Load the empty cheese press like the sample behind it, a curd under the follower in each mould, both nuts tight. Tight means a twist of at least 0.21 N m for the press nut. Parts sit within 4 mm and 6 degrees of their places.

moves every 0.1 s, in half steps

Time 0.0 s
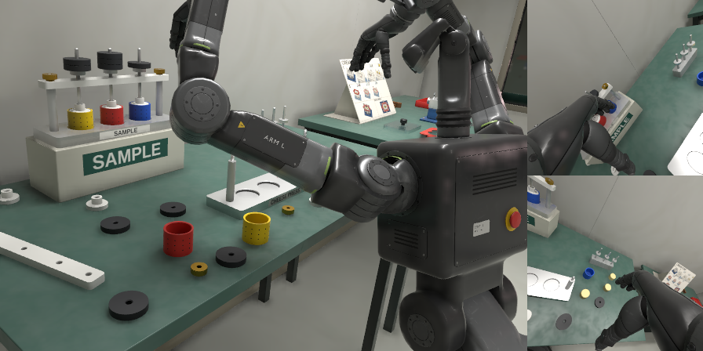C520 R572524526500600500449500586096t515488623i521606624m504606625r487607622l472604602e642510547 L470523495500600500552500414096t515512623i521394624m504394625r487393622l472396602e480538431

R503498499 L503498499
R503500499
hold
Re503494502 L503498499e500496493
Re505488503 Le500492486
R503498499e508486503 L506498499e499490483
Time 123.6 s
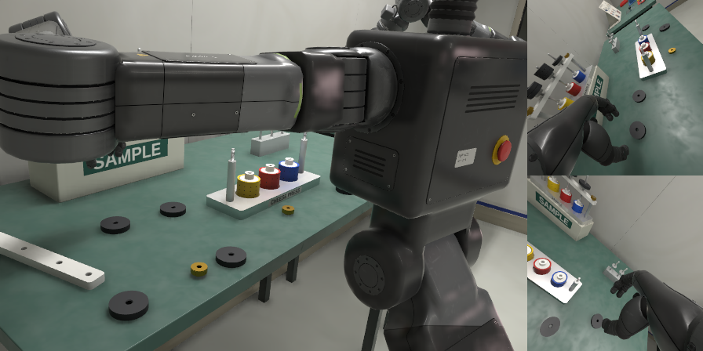C520 R566532538500600501417500556049t515515625i524578626m506579625r490540566l478540559e661511526 L437562434501600501478501402055t515488624i524418625m506418625r490460566l479461559e462517340

L421512442497518501500
L423514443498518499500
L428522446498518499500
L434536448499518502500
L446554458499514502500
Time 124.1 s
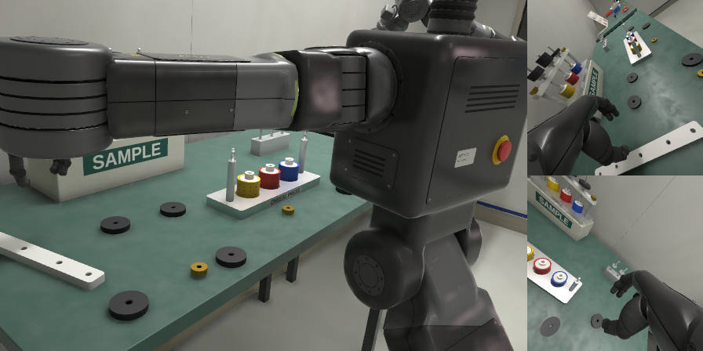C520 R566532538500600501417500556049t515515625i524578626m506579625r490540566l478540559e661511526 L415568417501600500461501408055t515488624i524418625m506418625r490460566l479461559e459518344

L462568471499508502500
L478578483
L493580493
L498572499
L499562502
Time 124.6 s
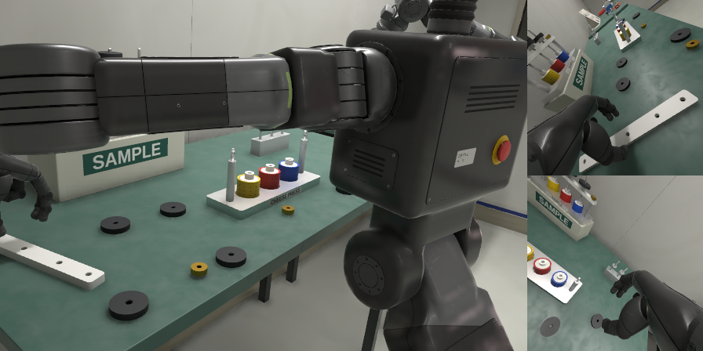C520 R566532538500600501417500556049t515515625i524578626m507579625r490540566l478540559e661511526 L409588412501600500458500409055t515488624i524418625m506418625r490460566l479461559e456520348

L501552503
L502542501
L502530501e493500510
L502520501
L502510501
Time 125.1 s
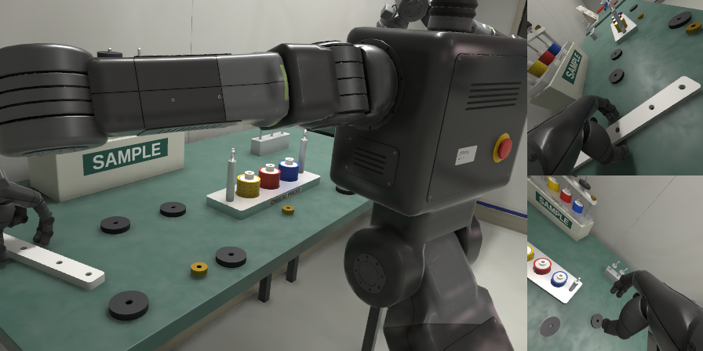C520 R566532538500600501417500556049t515515625i524578626m506579625r490540566l478540559e661510526 L409598412500600500458500409055t515488624i524418625m506418625r490460566l479461559e454521351

hold
L501498503
hold
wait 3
L502496504
L504496505
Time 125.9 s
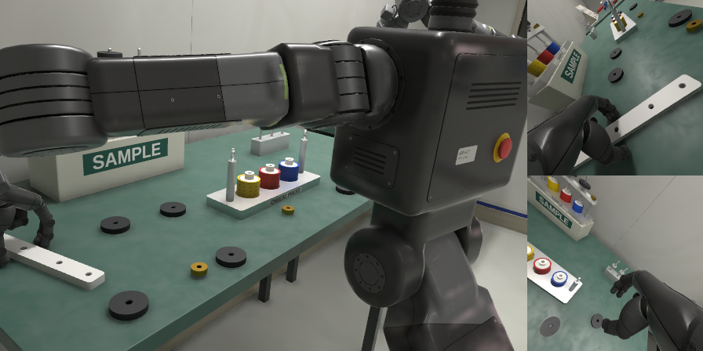C520 R566532538500600501417500556049t515515625i524578626m506579625r490540566l478540559e661510526 L409599412500600500458500409055t515488624i524418625m506418625r490460566l479461559e454521352

hold
hold
hold
Lt500494500i500505500m500505500
hold
Li500505500m500505500
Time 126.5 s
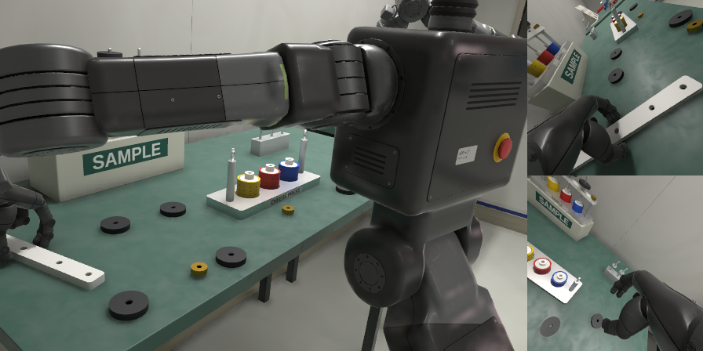C520 R566532538500600501417500556049t515515625i524578626m507579625r490540566l478540559e661510526 L409599413500600500458500409048t515484624i524422625m506422625r490460566l479461559e454521352

Lt500496500i500505500m500505500
Li500505500m500505500
Lt500497500i500505500m500505500
Lt500497500i500505500m500505500
Lt500497500i500505500m500505500
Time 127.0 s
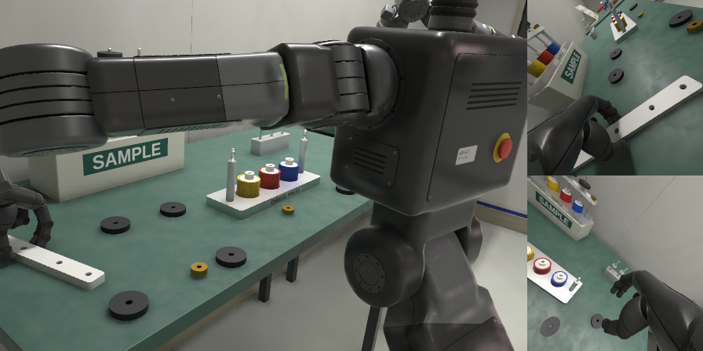C520 R566532538500600501417500556049t515515625i524578626m506579625r490540566l478540559e661510526 L409599413500600500458500409034t515479624i524430625m506430625r490460566l479461559e454521351

Lt500497500i500505500m500505500
Lt500496500i500505500m500499500
Li499502499m500502499
L502500501t501484496i499507498m500507497r500499498l500499499
Lt502473492i498513496m500513495r500500497l501500497
Lt503470490i498515496m500514495r500500497l501500497
Lt503470490i498516495m499515495r500500497l501499497
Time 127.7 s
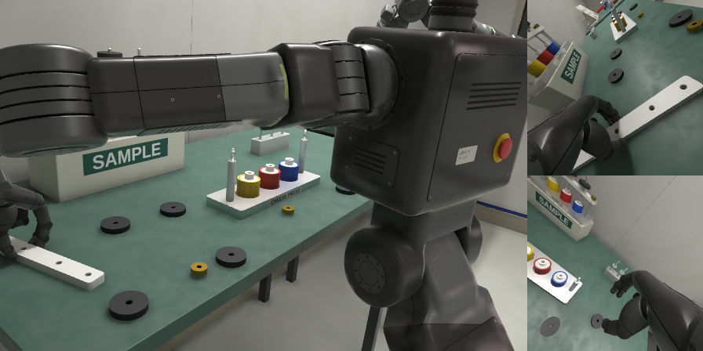C520 R566532538500600501417500556049t515515625i524578626m506579625r490540566l478540559e661510526 L409599413500600500458500409029t515476624i524433625m506433625r490460564l479461557e454521351

Lr500500497l500500498
L502498501r500500497l500500498
Lr500500497l500500498
hold
Lr500499497l500499498
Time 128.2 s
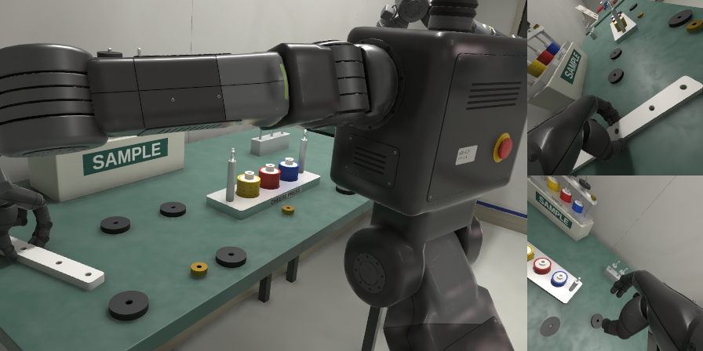C520 R566532538500600501417500556049t515515625i524578626m507579625r490540566l478540559e661510526 L410599413500600500458500409028t515476624i524433625m506433625r490460559l479460553e454521351

hold
hold
L502494501
L502490501r499499499l500499499
L502482501
L502474501
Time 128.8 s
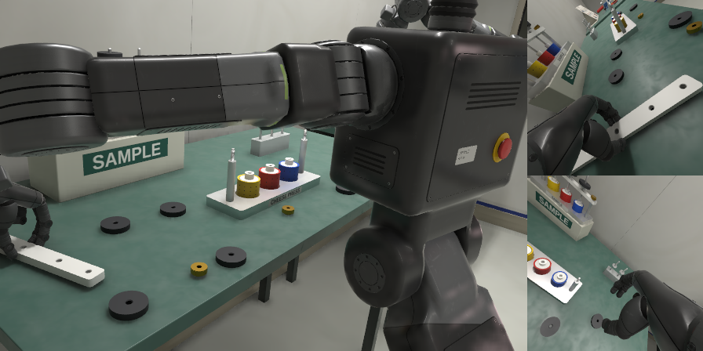C520 R566532538500600501417500556049t515515625i524578626m506579625r490540566l478540559e661510526 L410597413501600500458500409028t515476624i524433625m506433625r490459557l478459551e454521351

L502466501r500498499l500499500
L500458500
L500452500
L500452500
L502456501
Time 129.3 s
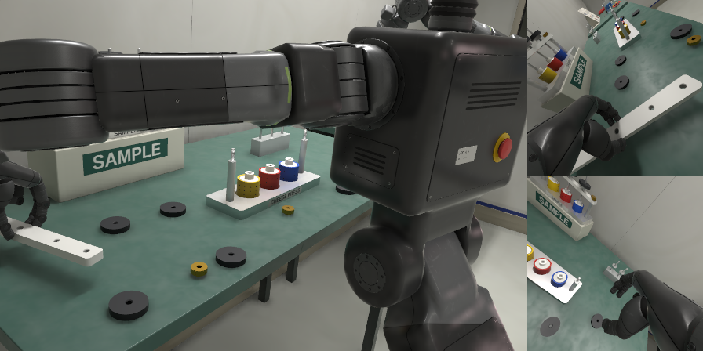C520 R566532538500600501417500556049t515515625i524578626m506579625r490540566l478540559e661510526 L409588412500600500458500409028t515476624i524433625m506433625r490457556l478458551e456519348

L502460501
L501470503
L502480504
L502488504
hold
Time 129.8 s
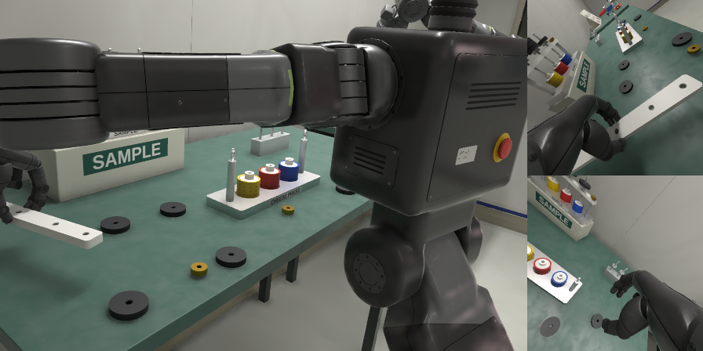C520 R566532538500600501417500556049t515515625i524578626m506579625r490540566l478540559e661510526 L410581413500600500458500409028t515476624i524433625m506433625r490457556l478458551e457518347

hold
hold
L502490501500498500500
L503482502500496500500
L507468504500492500500
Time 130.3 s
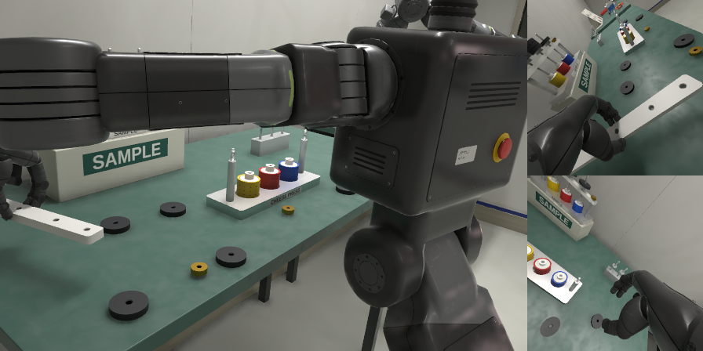C520 R566532538500600501417500556049t515515625i524578626m506579625r490540566l478540559e661510526 L410579413501600500460500408028t515476624i524433625m506433625r490457556l478458551e457518347

L510456507500490500500
L516442508500486500500
L524434511500484500500
L533428519500480500500
L539432528499478502500
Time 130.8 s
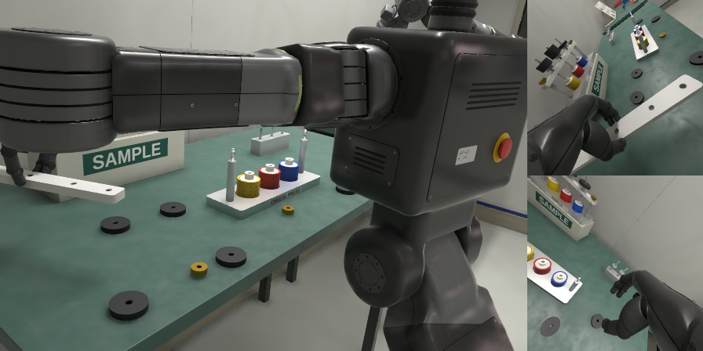C520 R566532538500600501417500556049t515515625i524578626m506579625r490540566l478540559e661510526 L414566415501600500472500404028t515476624i524433625m506433625r490457556l478458551e461515341

L549442539500476500500
L559456545500476500500
L566474550500476500500
L565486551500478500500
L565492554500480500500e500504500
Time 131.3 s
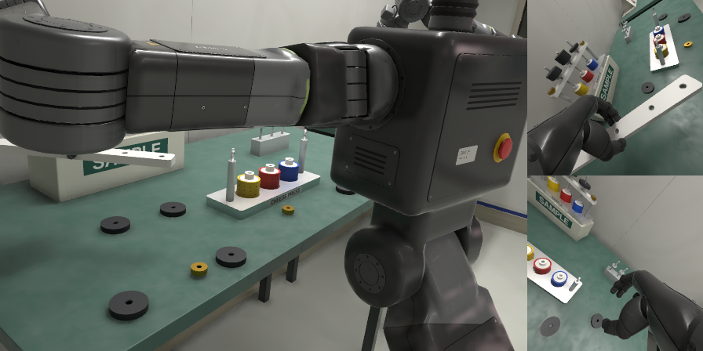C520 R566532538500600501417500556049t515515625i524578626m506579625r490540566l478540559e661510526 L431556428500600500495500400028t515476624i524433625m506433625r490457556l478458551e465513337

L566492557500480500500
L567492555501480498500
L567490555501480498500
L568490553500480500500
L568488553500478500500
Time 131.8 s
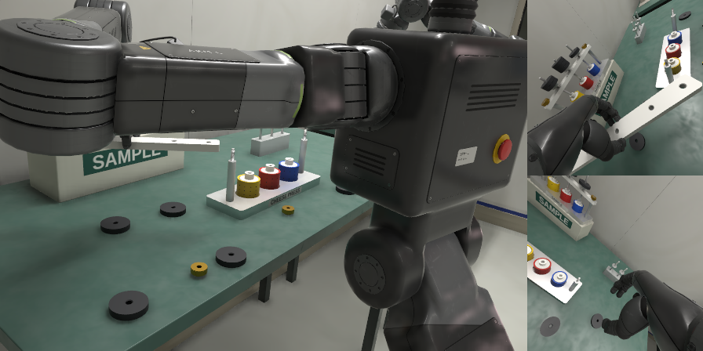C520 R566532538500600501417500556049t515515625i524578626m506579625r490540566l478540559e661510526 L446555440500600500511500401028t515476624i524433625m506433625r490457556l478458551e462515340

L567490555500478500500
L566490557500480500500
L564490556500480500500e459512567
L565488554500480500500e456508576
L565488551500480500500
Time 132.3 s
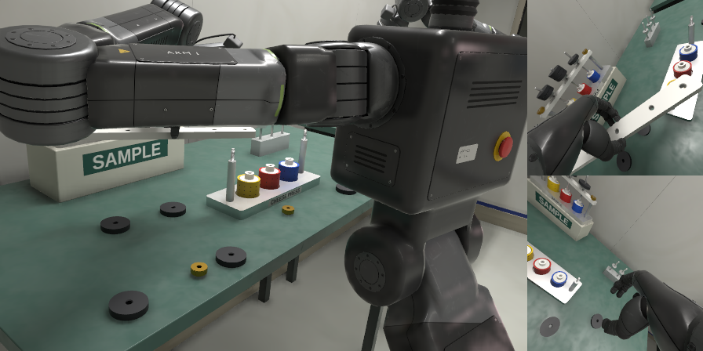C520 R566532538500600501417500556049t515515625i524578626m506579625r490540566l478540559e661510526 L464552454500600500529500404028t515476624i524433625m506433625r490457556l478458551e452518356

L565490551500478500500
L565490551500478500500
L566492552500480500500
L566492552500480500500
L566490552500480500500e493490636
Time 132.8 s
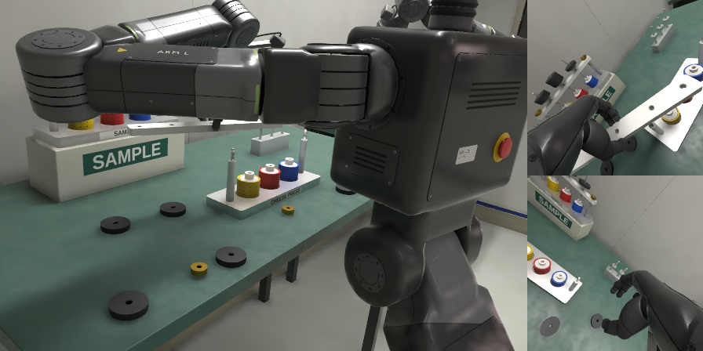C520 R566533539500600501417500556049t515515625i524578626m507579625r490540566l478540559e661510526 L482551469499600499548500412028t515476624i524433625m506433625r490457556l478458551e444520386

L567490555500480500500
L564492556500480500500
L564494556500480500500e528468626
L562496555500480500500e537446612
L560496558500480500500e544434605
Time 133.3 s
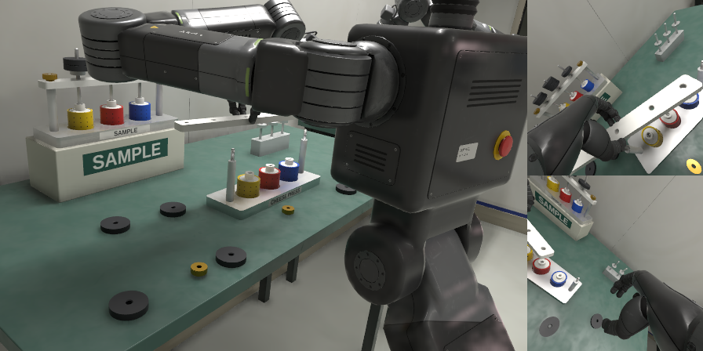C520 R567532539500600501417500556049t515515625i524578626m506579625r490540566l478540559e661509526 L499549484499600499564500423028t515476624i524433625m506433625r490457556l478458551e448513420

Re499506502 L557498559500480500500e552436596
L553498558500480500500e557438585
L547498559502482501500e560434572
L540516549500482500500e555458562
L532518542500484500500e549482553
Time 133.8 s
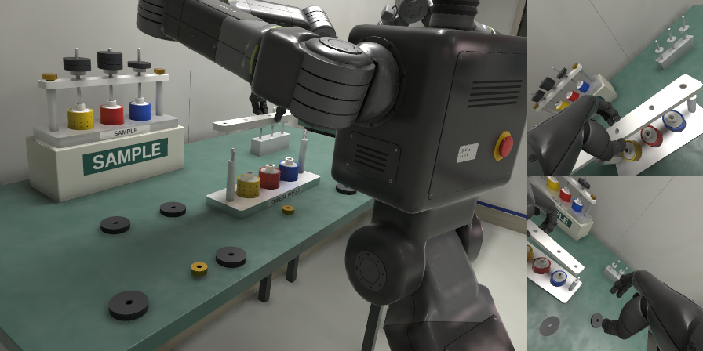C520 R567533539500600500418500557049t515515625i524578626m506579625r490540566l478540559e661510526 L511551498499600498575500434028t515476624i524433625m506433625r490457556l478458551e463498442

L524524530501488498500e533506541
L515530517e520518527
L507528507
L503530499500500500500
L501514498
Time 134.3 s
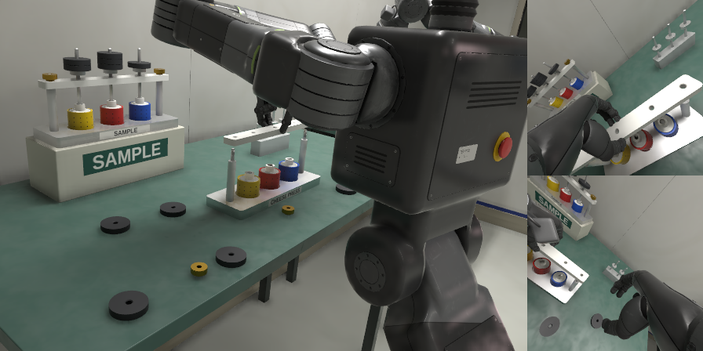C520 R567533539500600501417500556049t515515625i524578626m506579625r490540566l478540559e661510526 L515560503499600499579500438028t515476624i524433625m506433625r490457556l478458551e468501448

L502508497
L499502497
L499500497
hold
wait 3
L499496494
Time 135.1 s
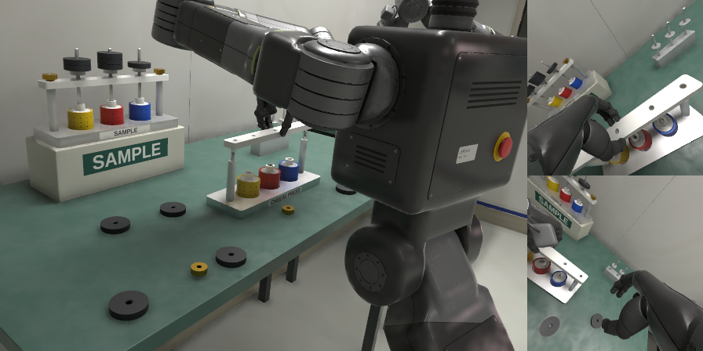C520 R567533539500600501417500556049t515515625i524578626m506579625r490540566l478540559e661510526 L515561503499600499579500438028t515476624i524433625m506433625r490457556l478458551e468502449

L497496493
hold
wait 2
L499498497
L498500499t502470489i498515496m500515494
L497504498499500502500
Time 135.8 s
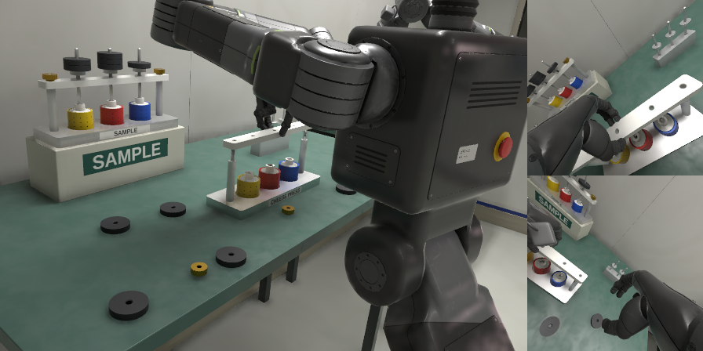C520 R567533539500600501417500556049t515515625i524578626m506579625r490540566l478540559e661510526 L515561503499600499578500438028t515476624i523433625m506433625r490457556l478458551e468502448

L497504498
L499504497
L499506497
L500508496
L500506496
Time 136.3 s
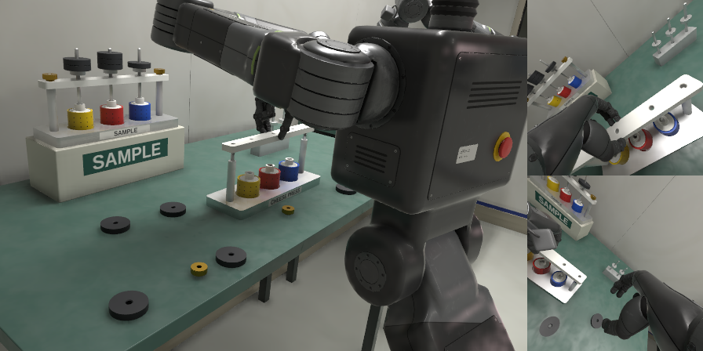C520 R567533539500600501417500556049t515515625i524578626m507579625r490540566l478540559e661510526 L514563503498600498579500438028t515476624i523433626m506433625r490457556l478458551e468503449

L499506497
L499506497
L499506497
L499506497
L498508496
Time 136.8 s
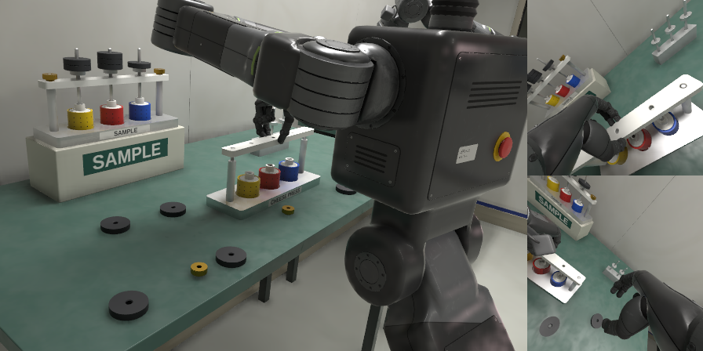C520 R567533539500600501417500556049t515515625i524578626m506579625r490540566l478540559e661510526 L514566503498600498579500438028t515476624i523433626m506433625r490457556l478458551e468505449

L498508496
L498506496
L498506496
L498506496
L498508496
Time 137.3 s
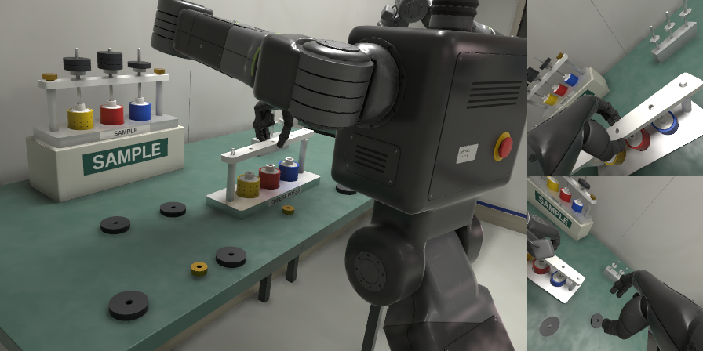C520 R567533539500600501417500556049t515515625i524578626m506579625r490540566l478540559e661510526 L514568503499600498579500438028t515476624i523433626m507433625r490457556l478458551e468506449

L499506497
hold
hold
Lt502476493i499512497m499513495
Lt501491498i500505499m500505498
L498500496t500501500i500499500m500499500
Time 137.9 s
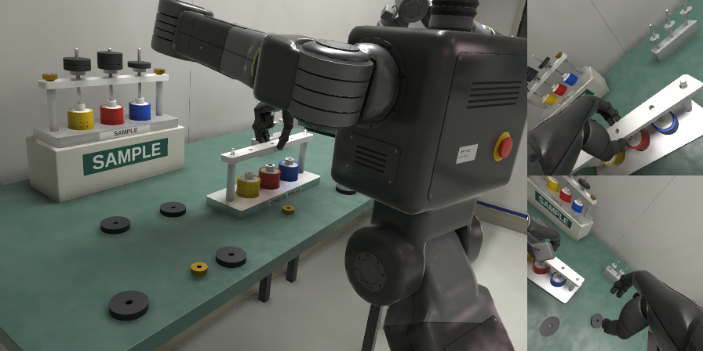C520 R567533539500600501417500556049t515515625i524578626m506579625r490540566l478540559e661510526 L514569503498600498579500438030t515477624i524432626m506432625r490457556l478458551e468507450

Lt500501500m500499500
Lt500501500i499498500m500498500
L499498497t500501500i500498500m500498500
Lt500504500i500494500m500495500r500501501l500500501
Lt500509500i500490500m500490500r500502503l501502503
Lt500507500m500492500r500501503l501503504
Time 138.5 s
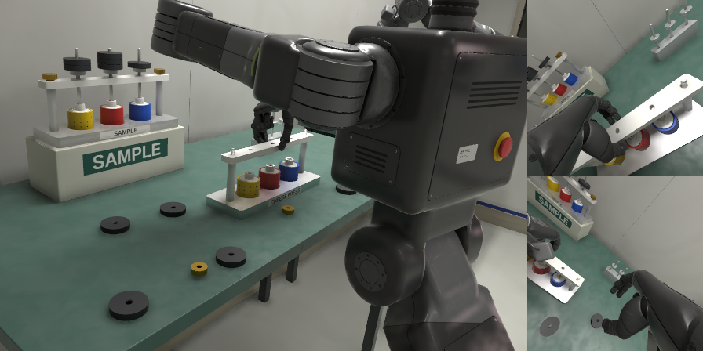C520 R567533539500600501417500556049t515515625i524578626m506579625r490540566l478540559e661510526 L514569503498600498579500438042t515482624i523425626m507426626r490458557l478459552e468507449

Lt500503500i500496500r500501506l500501504
Ll500501503
hold
Lr500500502l500500502
Lr500500502l500500502
Lr500500502
Ll501500502
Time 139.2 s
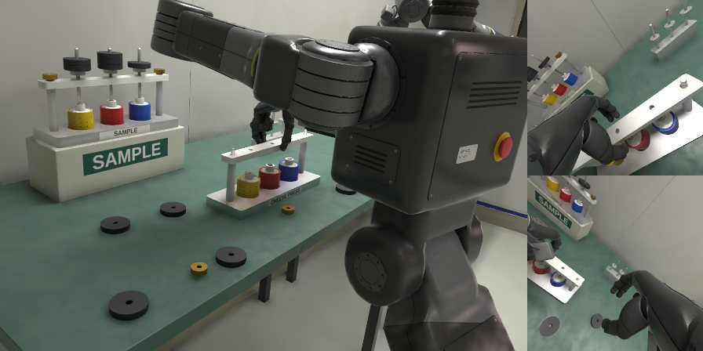C520 R567533539500600501417500556049t515515625i524578626m507579625r490540566l478540559e661510526 L514569503498600498579500438050t515485624i523421626m507421626r490459565l479461559e468507449

Lr500501501
hold
L499490497
L499480497503502499500e499482497
Re501498498 L498462496
L494448491501502498500
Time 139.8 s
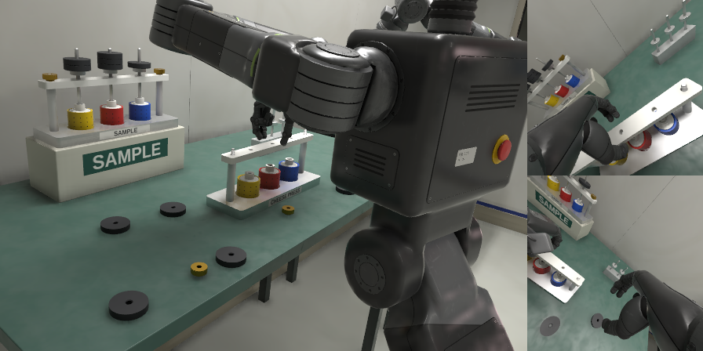C520 R567533539500600500417500556049t515515625i524578626m506579625r490540566l478540559e660511526 L514564503499600499578501437050t515485624i523421626m507421626r490460566l479461560e467504449

L483434482502506497500
L469442463502512497500
L454452446503516499500
L442474434500520500500
L437490428500520500500
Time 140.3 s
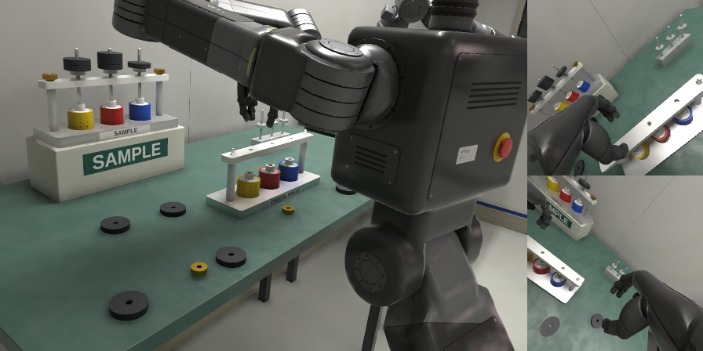C520 R567533539500600500417500556049t515515625i524578626m506579625r490540566l478540559e661510526 L503553491500600501569501427050t515485624i523421626m507421626r490460566l479461560e456498432

L434498426500520500500
L434498426498520499500
L434496426498520499500
L434498426500518500500e473520354
L434498426500518500500
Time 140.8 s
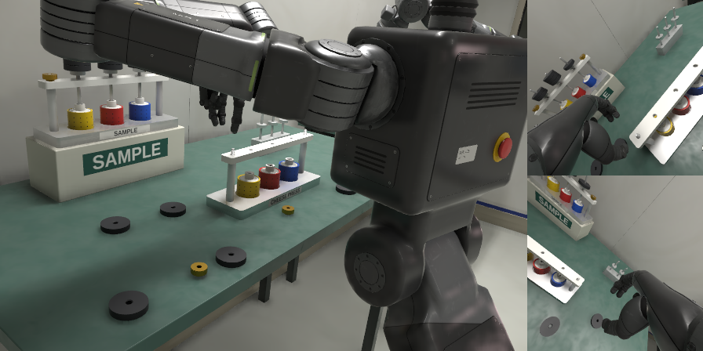C520 R567533539500600500417500556049t515515625i524578626m506579625r490540566l478540559e661510526 L488552474500600500556500417050t515485624i523421626m507421626r490460566l479461560e445503398

L435496427500520500500
L435496427500520500500
L434498429500520500500
L433498430500520500500
L435500432500520500500
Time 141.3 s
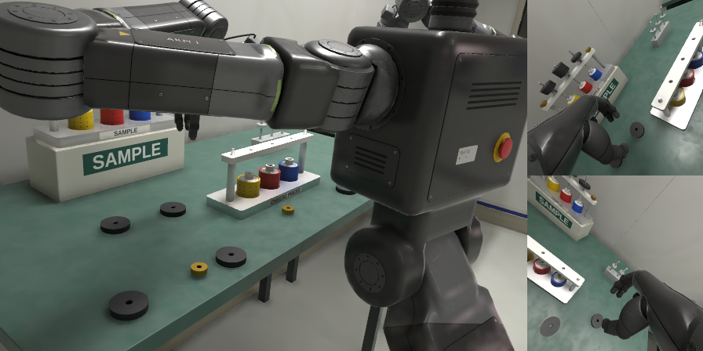C520 R567533538500600501417500556049t515515625i524578626m506579625r490540566l478540559e661510526 L470552455501600501541501409050t515485624i523421626m507421626r490460566l479461560e450513360

L435500432499518502500
L439500437499518502500
L445498441500516500500
L452498450498514499500
L457498456498512499500e532520466
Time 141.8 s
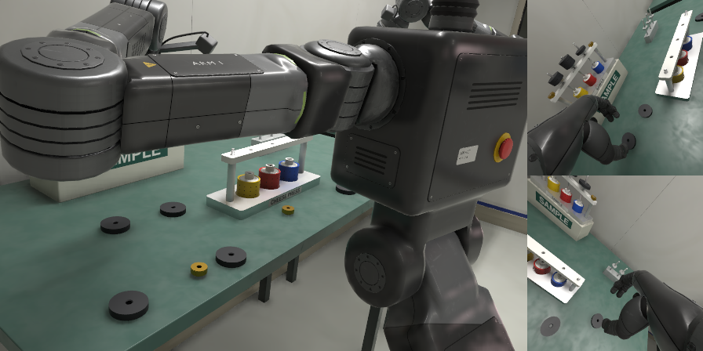C520 R567532538500600501417500556049t515515625i524578626m506579625r490540566l478540559e661510526 L454552438501600501525500403050t515485624i523421626m507421626r490460566l479461560e463519338

L465500466499512502500
L474502474499508502500
L481500481500506500500
L487500487
L493500496
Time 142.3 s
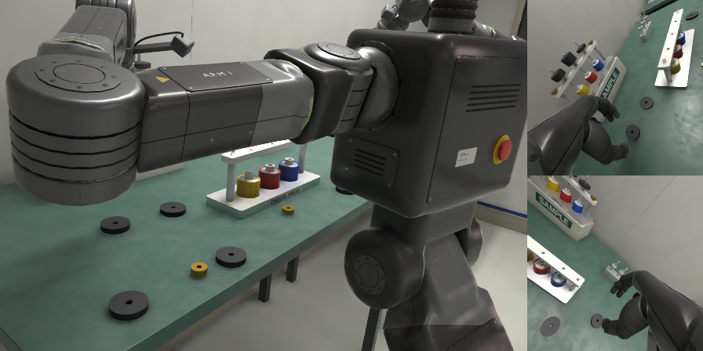C520 R567532538500600501417500556049t515515625i524578626m506579625r490540566l478540559e661511526 L449552432501600501519501402050t515485624i523421626m507421626r490460566l479461560e468522334

hold
hold
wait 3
L500500504
hold
hold
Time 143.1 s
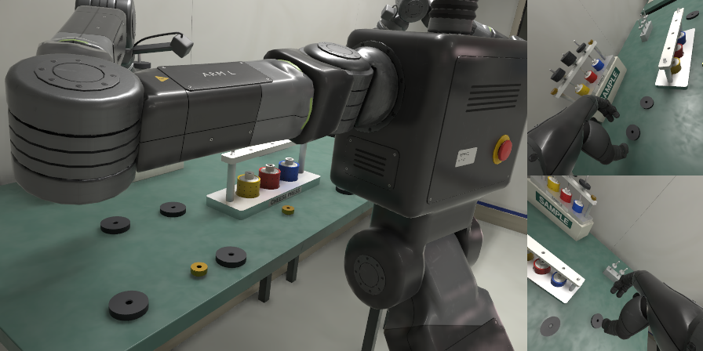C520 R567532538500600501417500556049t515515625i524578626m506579625r490540566l478540559e661511526 L449553432501600501520501402050t515485624i523421626m507421626r490460566l479461560e468521334

L501498503
hold
hold
B497494507
B492482520
B487468535
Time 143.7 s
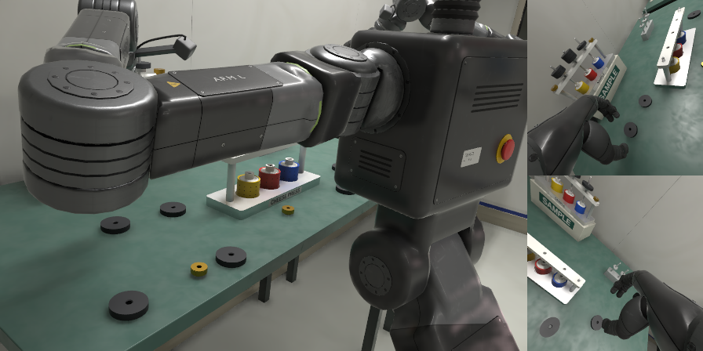C520 R565532538501600501416500554049t515515625i524578626m507579625r490540566l478540559e661511529 L450553429501600501522500402050t515485624i523421626m507421626r490460566l479461560e473521332

L514492504499502502500 B482456548
B479448556
B479446557
B480449554
B483458545
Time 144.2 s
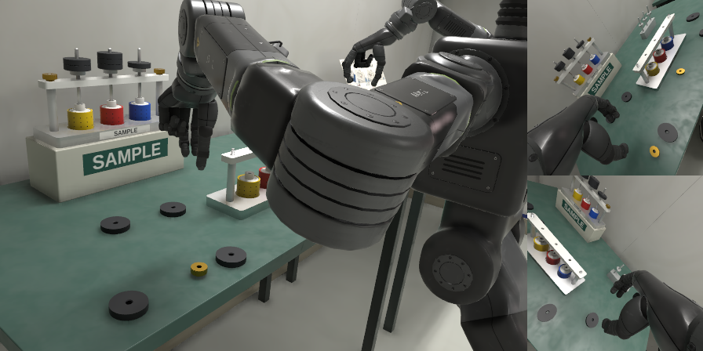C520 R572532544499600501407499538049t515515625i524578626m506579625r490540566l478540559e666511552 L480552415500600500539500408050t515485624i523421626m507421626r490460566l479461560e518521323

B488472532
B495487516
hold
hold
hold
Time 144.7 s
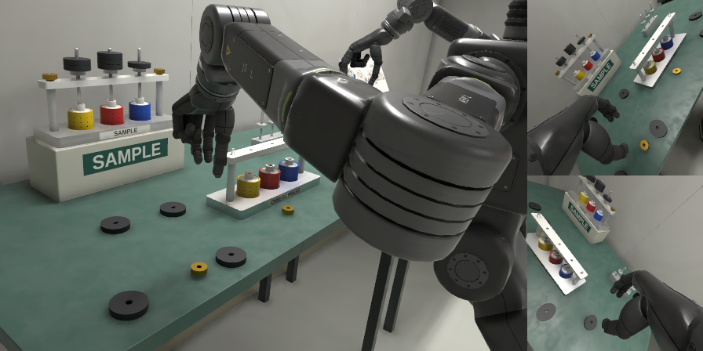C520 R570532545500600501405500532049t515515625i524578626m506579625r490540566l478540559e665510559 L486553411501600501545500411050t515485624i523421626m507421626r490460566l479461560e532521322

hold
hold
hold
hold
hold
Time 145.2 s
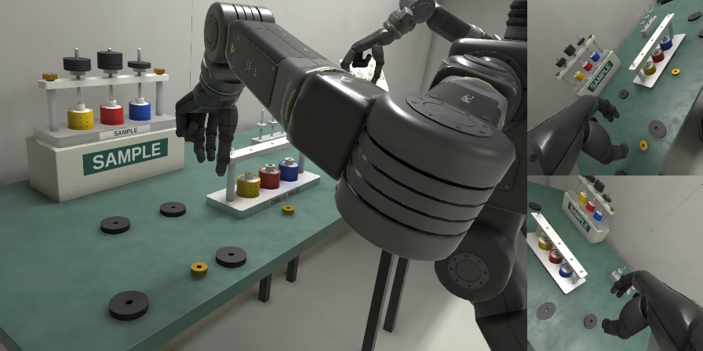C520 R572532545500600501405500532049t515515625i524578626m506579625r490540566l478540559e666511559 L487552411500600500545500411050t515485624i523421626m507421626r490460566l479461560e532521322

hold
Lt500502500i500497500m500502499
Lt500509501i498489501m499517491
Lt500518501i495480500m498529474
Lt500523499i493480498m500531459
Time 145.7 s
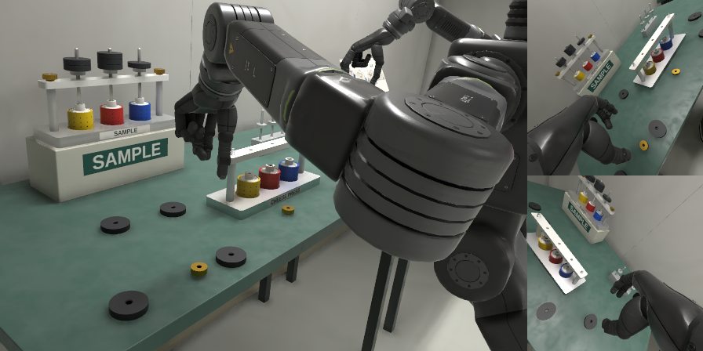C520 R572532545500600501405500532049t515515625i524578626m506579625r490540566l478540559e666511559 L487552411501600500545500411059t515499625i520405627m503446607r490460566l479461560e532521322

Lt500518498i494485497m503518464
Lm501504479
Lm499502492
Lm500500495
hold
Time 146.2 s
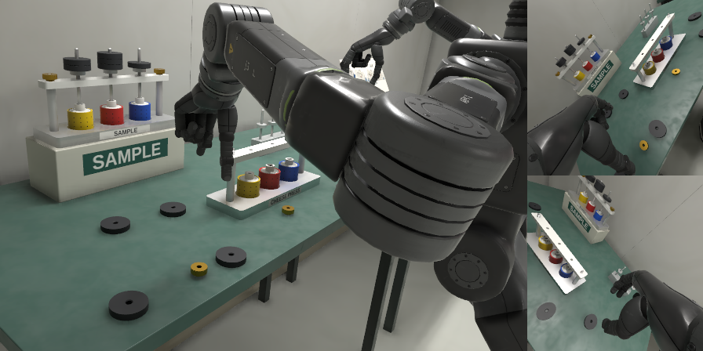C520 R572532545500600501405500532049t515515625i524578626m507579625r490540566l478540559e666511559 L487552411501600500545500411072t515512623i516394624m506457576r490460566l479461560e532521322

Rt500498500i499503500m500497499
Rt500491501i497511501m499484491 Lm500500499
Rt500481500i495520500m499471475
Rt500477499i494522498m500470459
Rt500482498i494516497m498482463
